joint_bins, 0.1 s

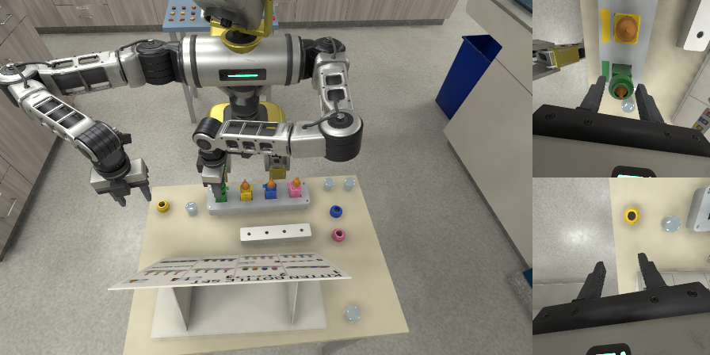R joints 97 74 -95 127 -88 90 -139, 338 -287 987, 0 0 -100, -20 98 0, 52. L joints 93 -2 -101 107 -90 79 -168, 273 -81 935, 0 0 -100, 99 -12 0, 48. Torso joints 432. Base. Camera 747 8 1614, -59 6 -81, 7 100 2

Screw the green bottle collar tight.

128 128 128 128 128 128 128 121 128 128 128 128 128 128 128 123 128 128 128 128
